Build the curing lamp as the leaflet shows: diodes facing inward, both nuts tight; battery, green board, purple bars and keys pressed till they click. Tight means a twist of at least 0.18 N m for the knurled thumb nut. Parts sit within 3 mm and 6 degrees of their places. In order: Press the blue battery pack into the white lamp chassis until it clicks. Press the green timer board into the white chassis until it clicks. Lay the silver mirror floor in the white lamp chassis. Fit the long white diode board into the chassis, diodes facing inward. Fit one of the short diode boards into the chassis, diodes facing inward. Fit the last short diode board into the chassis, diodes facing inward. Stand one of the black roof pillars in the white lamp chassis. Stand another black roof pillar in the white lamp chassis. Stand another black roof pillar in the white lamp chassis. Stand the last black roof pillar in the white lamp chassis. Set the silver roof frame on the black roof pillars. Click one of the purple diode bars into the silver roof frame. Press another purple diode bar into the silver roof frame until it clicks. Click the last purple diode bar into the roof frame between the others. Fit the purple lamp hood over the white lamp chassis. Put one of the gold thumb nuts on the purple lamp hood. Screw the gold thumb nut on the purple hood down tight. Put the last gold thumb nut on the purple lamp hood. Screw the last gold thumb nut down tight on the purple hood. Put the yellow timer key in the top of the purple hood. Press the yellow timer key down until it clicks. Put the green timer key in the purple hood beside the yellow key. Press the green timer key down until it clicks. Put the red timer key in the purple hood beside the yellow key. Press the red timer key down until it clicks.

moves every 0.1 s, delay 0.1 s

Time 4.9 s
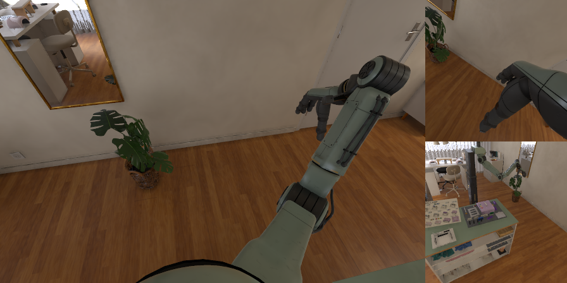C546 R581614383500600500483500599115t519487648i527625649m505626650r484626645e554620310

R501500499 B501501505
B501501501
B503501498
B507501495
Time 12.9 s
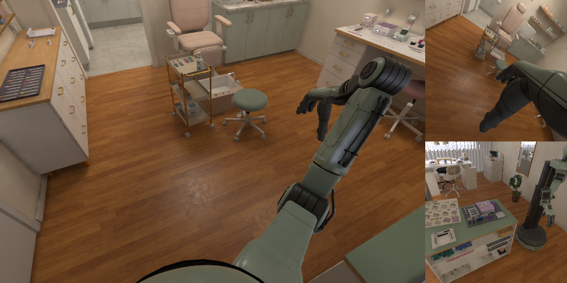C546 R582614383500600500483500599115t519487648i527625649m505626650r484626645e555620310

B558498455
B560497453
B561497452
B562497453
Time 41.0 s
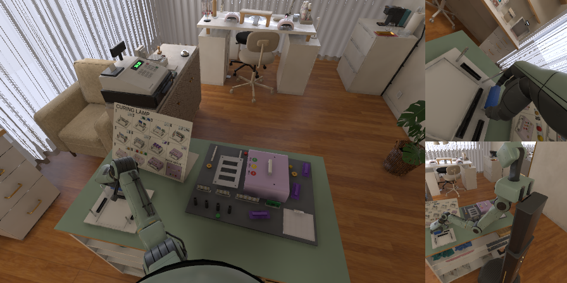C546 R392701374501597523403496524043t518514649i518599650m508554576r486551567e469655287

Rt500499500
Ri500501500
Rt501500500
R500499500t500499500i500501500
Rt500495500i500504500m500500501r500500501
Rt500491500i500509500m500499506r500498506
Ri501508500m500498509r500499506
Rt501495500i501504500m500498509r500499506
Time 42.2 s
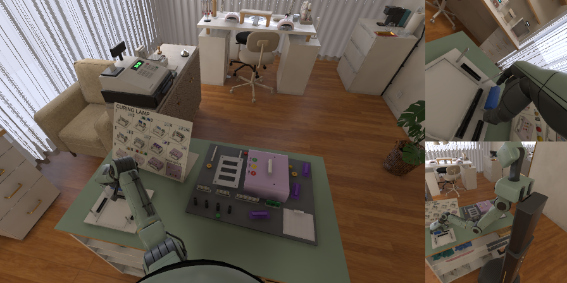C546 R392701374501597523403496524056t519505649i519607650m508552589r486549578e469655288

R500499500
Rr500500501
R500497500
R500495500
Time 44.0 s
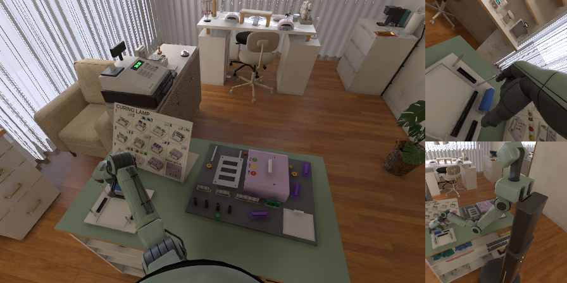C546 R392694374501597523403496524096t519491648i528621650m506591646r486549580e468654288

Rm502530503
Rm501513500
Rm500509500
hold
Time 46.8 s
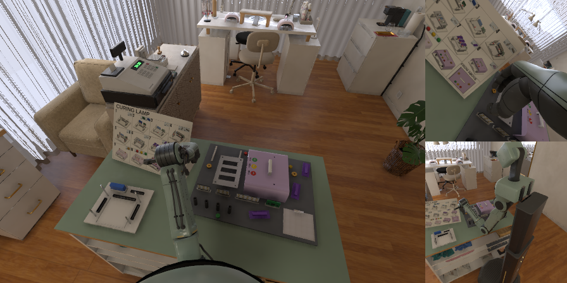C546 R479674383511599502524496597042t519526649i531586650m508586650r486549580e488662280

R547499505500524501500
R547499506500524501500
R547499506500524500500
R547499505501524500500
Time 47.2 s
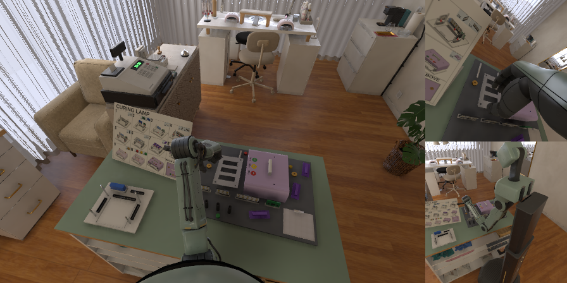C546 R500674385508600498558497582042t519526649i531586650m508586650r486549580e492660285

R546499505501524500500
R547499505501524500500
R547499506501524500500
R547500505501524500500
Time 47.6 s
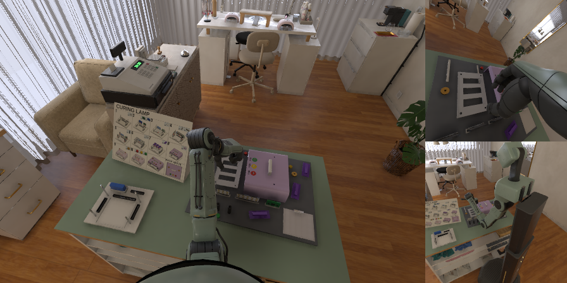C546 R520674388506600497583497555042t519526649i531586650m508586650r486549580e496657293

R547500505502524500500
R547500504502524500500
R546500504501524500500
R545501505501524500500
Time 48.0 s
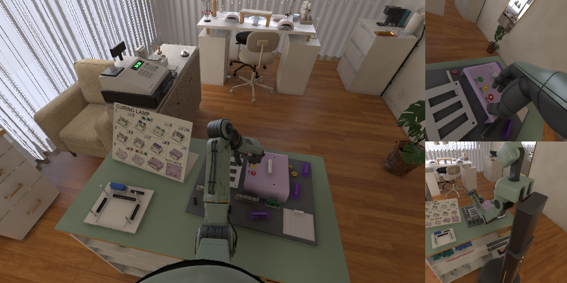C546 R541674390504600498598497521042t519526649i531586650m508586650r486549580e503651301

R544501505502523499500
R539502504502520499500
R534502503501517499500
R528502502501514499500
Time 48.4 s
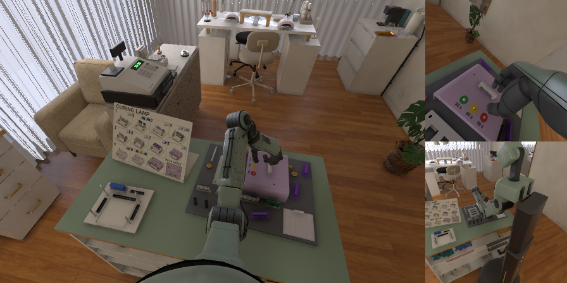C546 R558675392503600499599497489042t519526649i531586650m508586650r486549580e510644310

R521503502501511499500
R512507501500506500500
R505509500500502500500
R501506500
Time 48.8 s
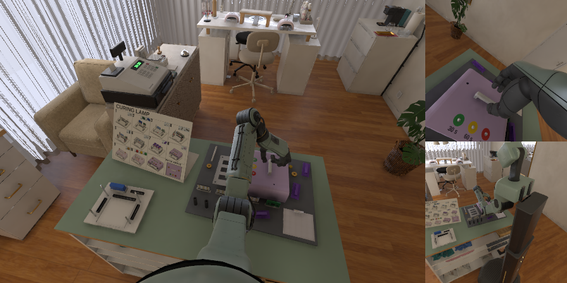C546 R565678392503600499598497479042t519526649i531586650m508586650r486549580e513640313

hold
hold
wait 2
R498500502
R497500504
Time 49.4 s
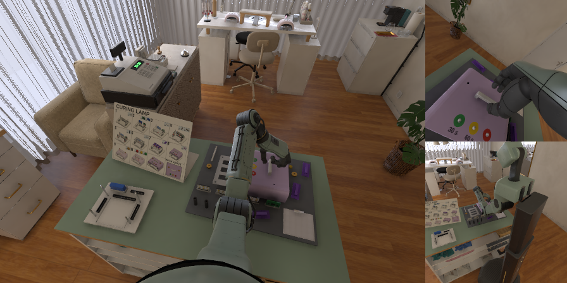C546 R565678392504600499598496479042t519526649i531586650m508586650r486549580e513640313

R498500503
hold
R500500500501501500500
hold
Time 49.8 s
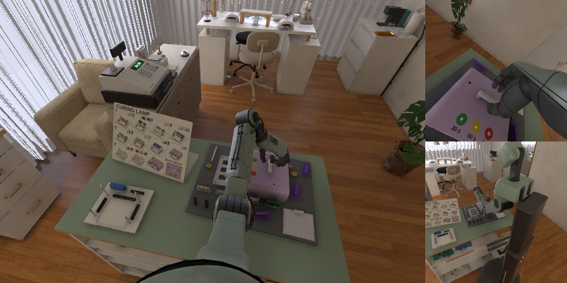C546 R564678393504600499598496479042t519526649i531586650m508586650r486549580e513640314

R500500500500500500500
R500501500t500502500i500499500m500498500
R500506500t500505500i500495500m500495500
R500512499t500509500i500492500m500491500
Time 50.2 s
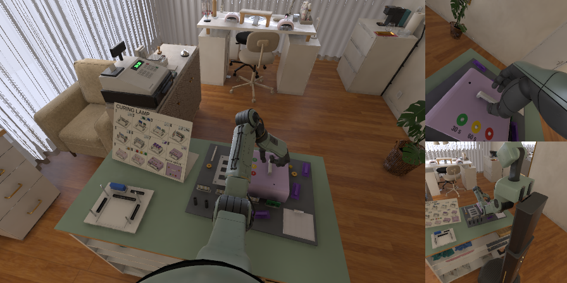C546 R564679393504600500598496478039t519527649i531585650m508585650r486549580e513640314

R500514499t500511500i500489500m500490500
R500513500t500511500i500489500m500489500
R500509501t500501500i500499500m500499500
R499505500t501508498i499496499m500495498r500500498
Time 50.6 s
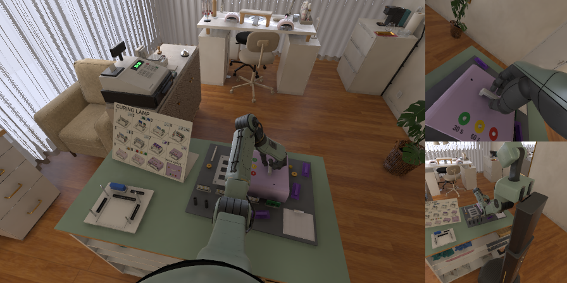C546 R564685393504600499598496478016t519539649i531574650m508574650r486549580e513641313

R499503500t500501500i500497500m500499500r500500501
R500501500t500503500m501500500r500500501
Rt499501501i501499500m500502501r500500501
Rt500505499i500498499m500497499r500500499
Rt501513495i499494497m499492497r500500496
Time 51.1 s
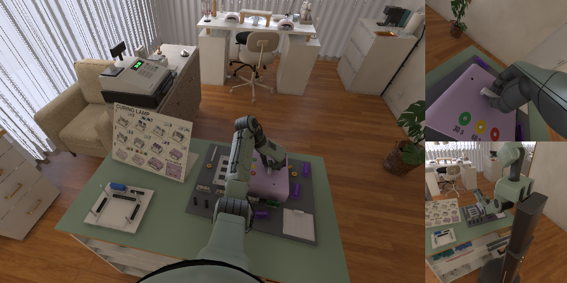C546 R564685393504600500598496478013t519541649i531572650m508574650r486549580e513641313

Rt502521492i498489496m499488495
Rt502519493m499490496r500500496
Rt502520493i498489497r500500497
R500496500r500500497
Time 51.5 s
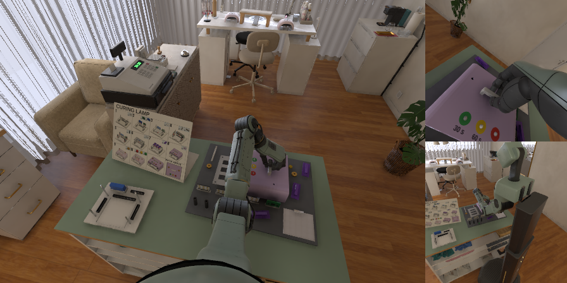C546 R564686393504600499598496478009t519543648i531571649m508571649r486549575e513641313

R500494500r500500497
R500491500r500501497
R500490499t502518493i499490496r500501497
R500491499t502517494i499491496m500492496r500501497
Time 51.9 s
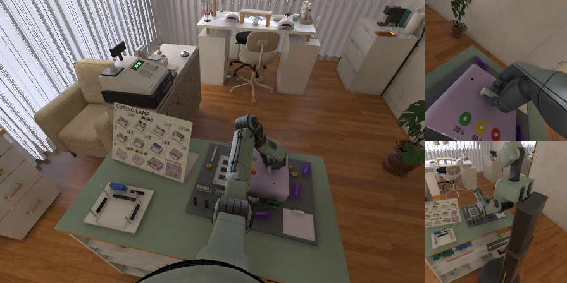C546 R564683393504600500598496478009t519543648i530571650m508571649r486549572e513641313

Rt502516495i499491497r500501497
Ri498492497
Rt502516494r500501498
hold
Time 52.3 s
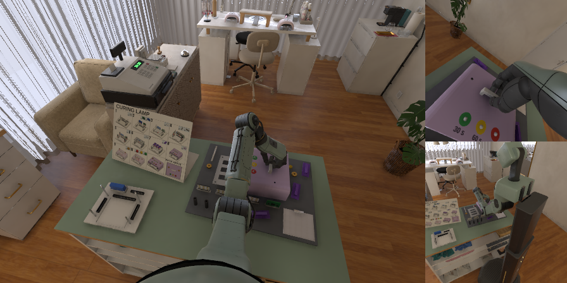C546 R564682393504600500598496478009t519543648i531571649m508571649r486550568e513641313

hold
R501498503
R503498506t502518494i499491497r500501500
R505499508
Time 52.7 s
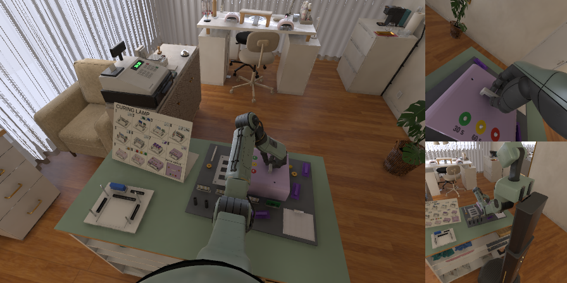C546 R564682394504600500598496478009t519543648i530571649m508571649r486551567e513639314

R506500509501500500500t502520493i499489496m499491496
R506499510
R505500508
R503502506501500499500t502518494i498490497
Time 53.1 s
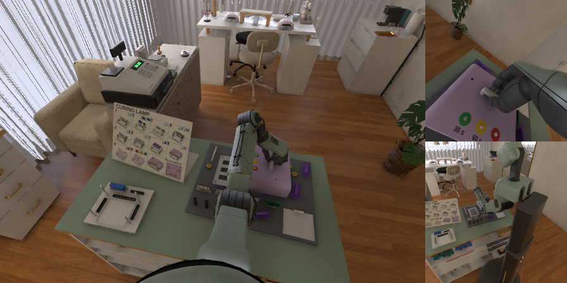C546 R567682398504600500598497478009t519543648i531570649m508571649r486552567e515635317

R502504503
R500505501
R500504500
R500503500t502517494i498491497m500492497
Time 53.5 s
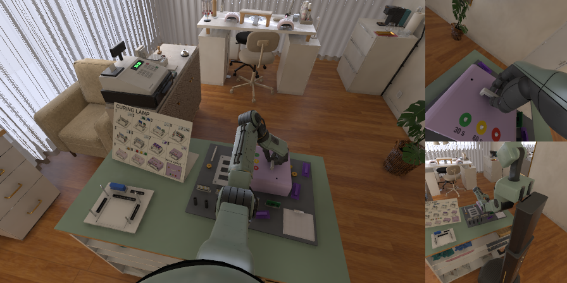C546 R568685400504600501598496478009t519543648i531570650m508571649r486552567e515635318

R500502499
R500501499t502516495i498492497
Rt502515495m500493497
hold
Rt502514495i499493497
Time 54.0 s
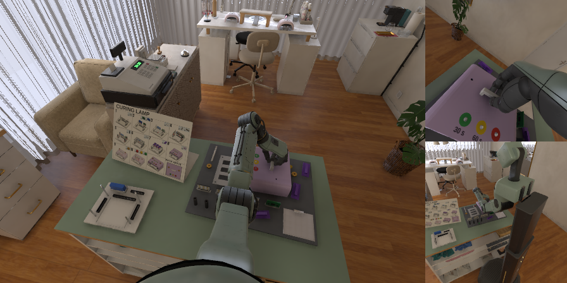C546 R568686400504600501598496478009t519542648i530570649m508571649r486552567e515635318

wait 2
R500501500t501507498i499496499m500497499
R500500500t500500501i500500501m500500501
Rt500499500i500501500m500501500
hold
Rt500500499i500501499m500501499
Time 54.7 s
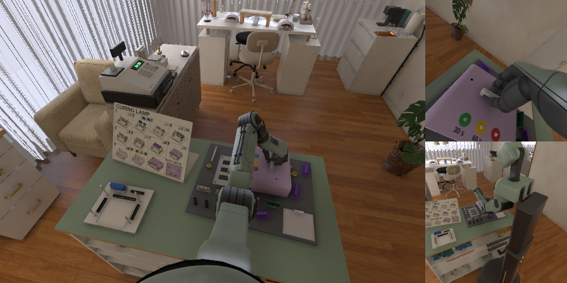C546 R568686400504600501598496478012t519540648i531572650m509572650r486552567e515635318

Rt500499500i500501500m500501500
Rt500495500i500505500m500505500r500500501
Rt500490500i500509500m500509500r500498505
Rr500497508
Rr500497508
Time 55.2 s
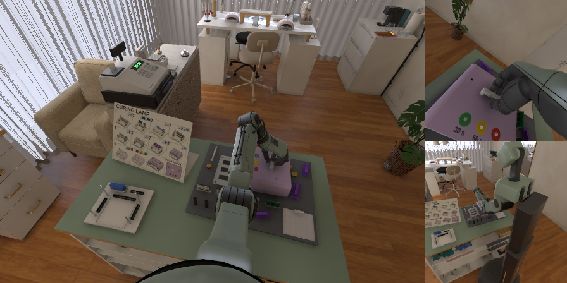C546 R568686400504600501598496478025t519534648i531578649m509579649r486551570e515635318

Rt500498501r500499506
Ri500501501r500500504
Rr500500503
hold
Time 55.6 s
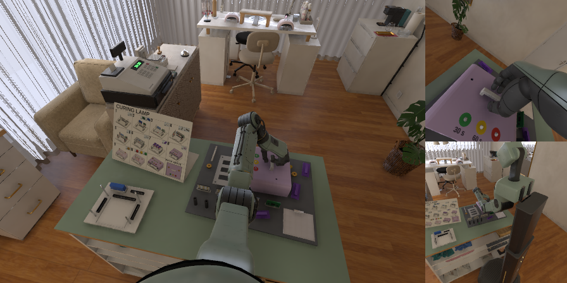C546 R568686400504600501598496478033t519530649i531582650m509582649r486549578e515635318

R500499500
hold
R500496500
R500491500
R499485498500498500500
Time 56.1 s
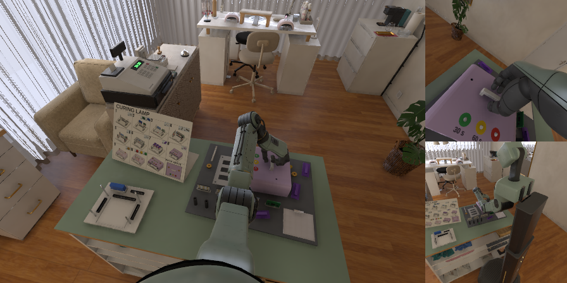C546 R568684400504600501598496478033t519530649i531582650m509582649r486548579e515635318

R499480495500495500500
R499481491500491500500
R499485486500485500500
R499490481499481500500
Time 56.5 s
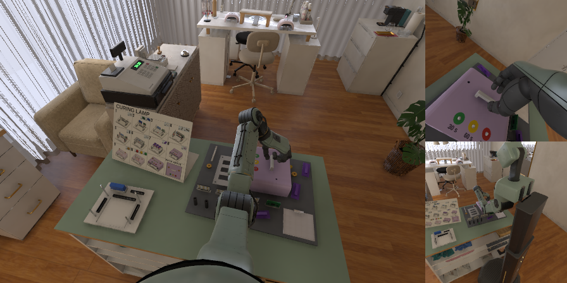C546 R567676397504600502599496489033t519530649i531582650m509582649r486548579e515641312

R498494478499477499500
R498497477500475499500
R498500474500473499500
R498502472499471499500
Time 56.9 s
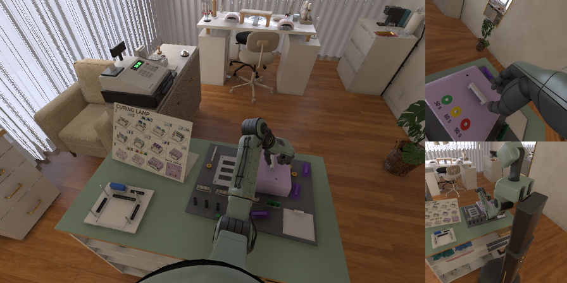C546 R567674387505600503597495525032t519530649i531582650m509582649r486548579e514654295

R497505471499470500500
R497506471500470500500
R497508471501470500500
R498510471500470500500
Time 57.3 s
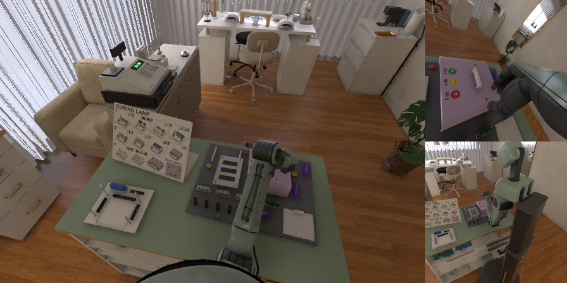C546 R565676375505600504575494565032t519530649i531582650m509582649r486548579e513663277

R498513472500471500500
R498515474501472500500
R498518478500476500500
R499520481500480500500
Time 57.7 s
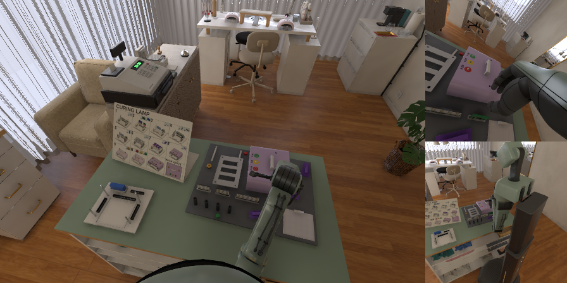C546 R564681363503600507540492591032t519530649i531582650m509582649r486548579e513666265

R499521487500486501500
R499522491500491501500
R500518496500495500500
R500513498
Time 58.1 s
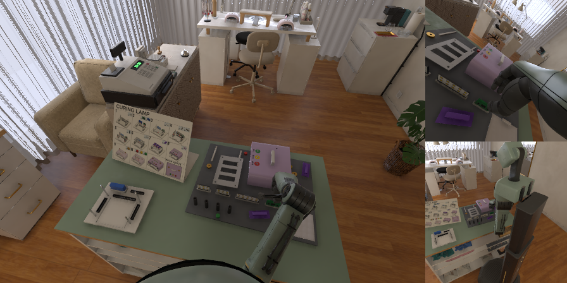C546 R564691358502600508522492597032t519530649i531582650m509582649r486548579e511667260

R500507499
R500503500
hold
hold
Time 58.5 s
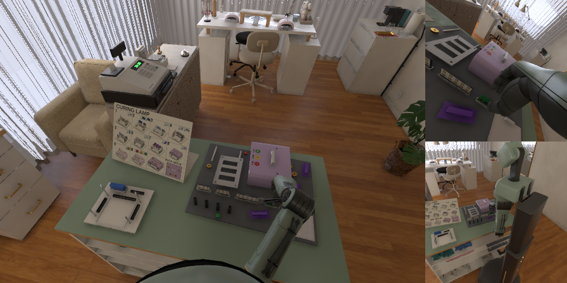C546 R564693357502600507521492597032t519530649i531582650m509582649r486548579e511668259

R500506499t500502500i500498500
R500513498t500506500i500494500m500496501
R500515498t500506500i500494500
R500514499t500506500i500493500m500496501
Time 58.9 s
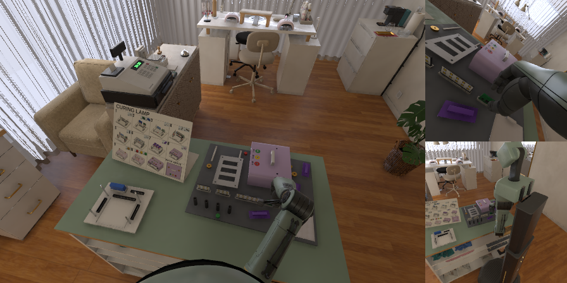C546 R564697357502600507522492597027t519534649i531578650m509580650r486548579e510668258

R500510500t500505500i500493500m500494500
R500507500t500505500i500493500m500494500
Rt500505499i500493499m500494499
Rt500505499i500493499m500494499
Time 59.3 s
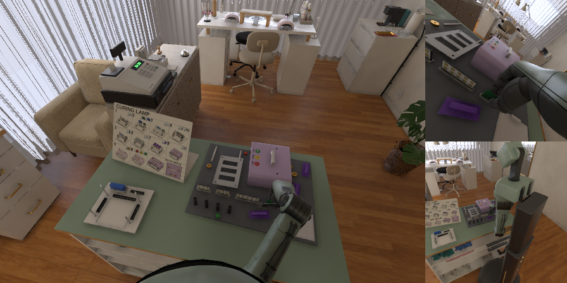C546 R564701357502600507521493597013t519540649i531570651m509573650r486548579e509668257

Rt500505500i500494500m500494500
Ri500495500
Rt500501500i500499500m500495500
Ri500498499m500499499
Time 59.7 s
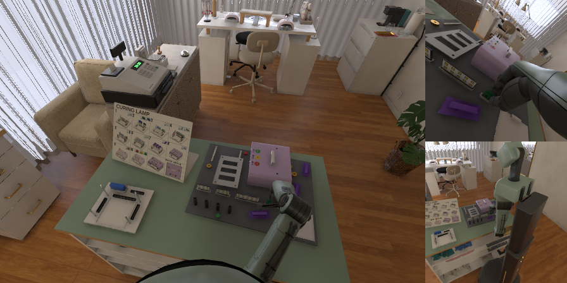C546 R564701357502600508522492597003t519544649i531564651m509567650r486548579e509668257

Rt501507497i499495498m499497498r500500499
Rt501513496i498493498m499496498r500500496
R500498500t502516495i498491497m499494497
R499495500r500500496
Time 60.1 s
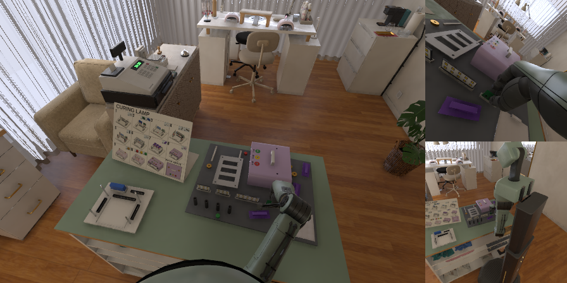C546 R564701357502600507522492597000t519545648i531564650m508564649r486549577e509668257

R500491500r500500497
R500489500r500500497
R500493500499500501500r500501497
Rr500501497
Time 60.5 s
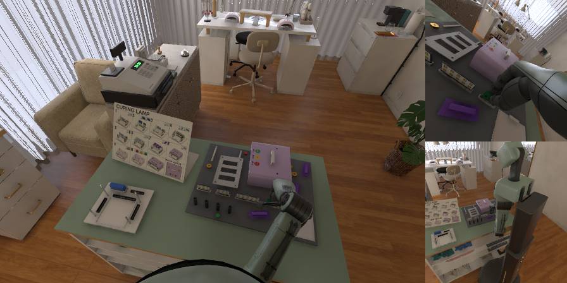C546 R564697357502600507522492597000t519546648i531563650m508564649r486549573e510668258

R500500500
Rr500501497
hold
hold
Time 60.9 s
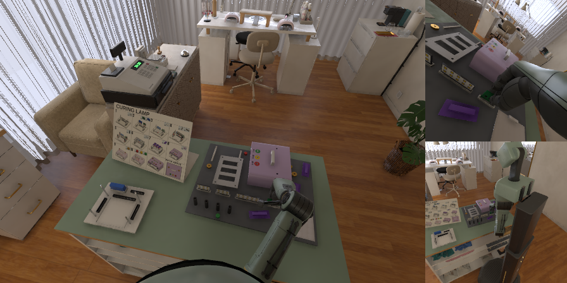C546 R564697357501600507522493597000t519546648i531563650m508565649r486550570e510668258

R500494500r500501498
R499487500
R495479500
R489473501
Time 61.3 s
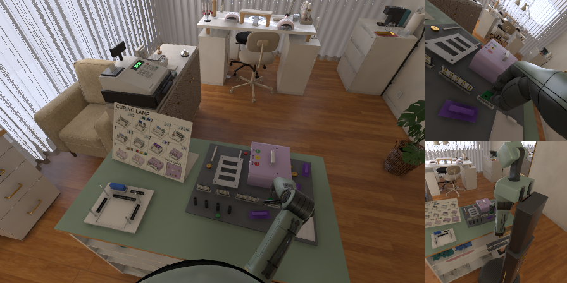C546 R563693357501600507522493597000t519546648i531563650m508565649r486551567e511668259

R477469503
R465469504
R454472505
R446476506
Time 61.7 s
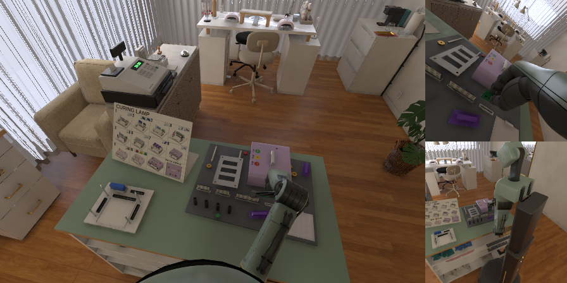C546 R552680358502600507522493597000t519546648i531563650m508565649r486551567e508668260

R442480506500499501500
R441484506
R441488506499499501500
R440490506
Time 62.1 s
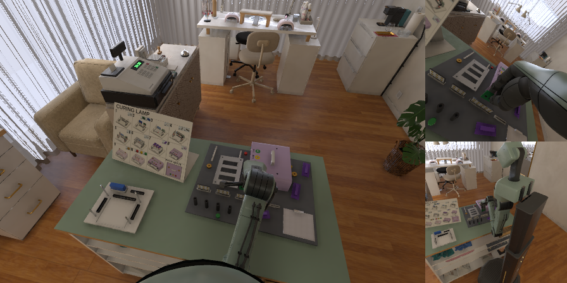C546 R526672361502600507521493597000t519546648i531563650m508565649r486551567e503668261

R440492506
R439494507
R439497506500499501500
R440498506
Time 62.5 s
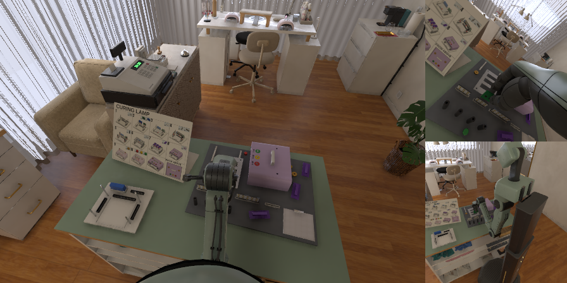C546 R499668363501600507521493598000t519546648i531563650m508565649r486551567e497668263

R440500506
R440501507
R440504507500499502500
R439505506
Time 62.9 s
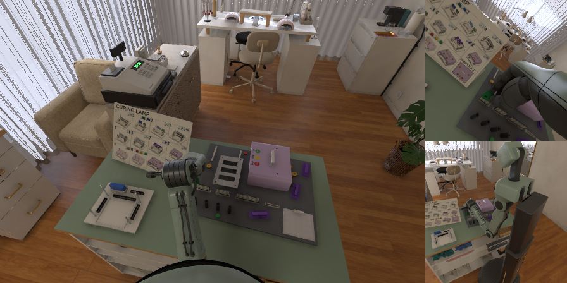C546 R473669366501600507521493598000t519546648i531563650m508565649r486551567e489666268

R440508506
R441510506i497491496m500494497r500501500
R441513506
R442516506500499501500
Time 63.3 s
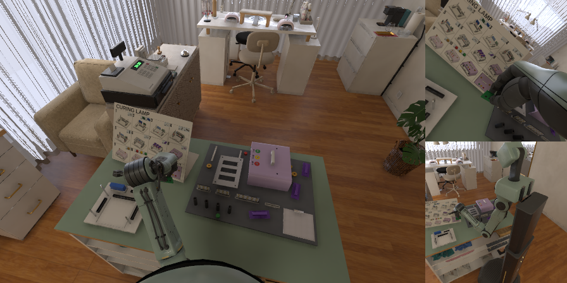C546 R446673368500600506520494598000t519546648i531563650m508564649r486552567e479664273

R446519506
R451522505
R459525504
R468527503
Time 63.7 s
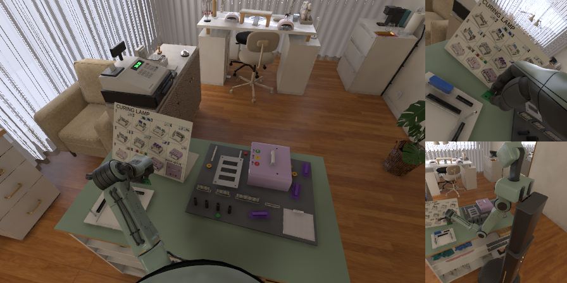C546 R423682370500600506520494598000t519546648i530563650m509564649r486552567e470660276

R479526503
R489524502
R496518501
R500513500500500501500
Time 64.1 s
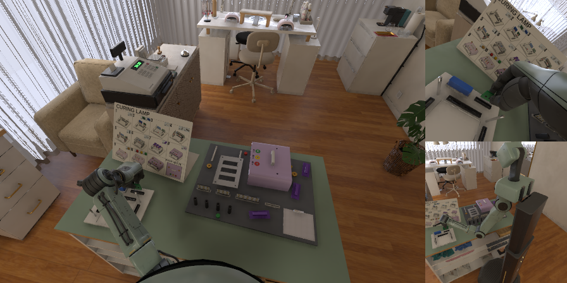C546 R414693371500600506520494598000t519546648i530563650m509564649r486552567e468660276

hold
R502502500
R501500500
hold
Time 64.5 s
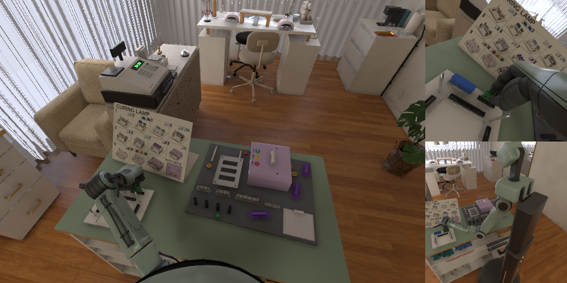C546 R414695371499600506520494598000t519546648i530563650m509564649r486552567e469660275

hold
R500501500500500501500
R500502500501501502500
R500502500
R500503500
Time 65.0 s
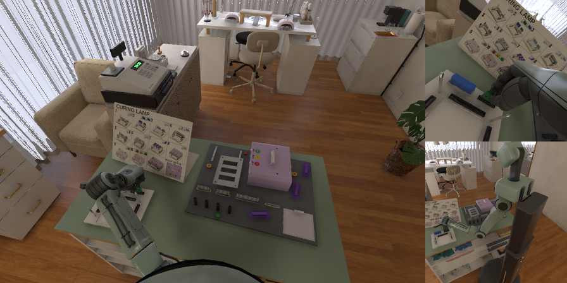C546 R414696371498600507521494598000t519546648i530563650m509564649r486552567e470661275

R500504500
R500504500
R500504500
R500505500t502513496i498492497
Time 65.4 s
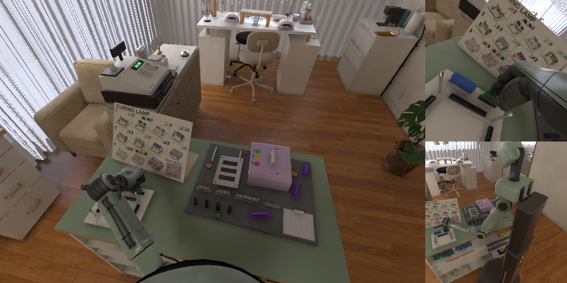C546 R414697371498600507521494598000t519546648i530563650m509564649r486552567e470661274

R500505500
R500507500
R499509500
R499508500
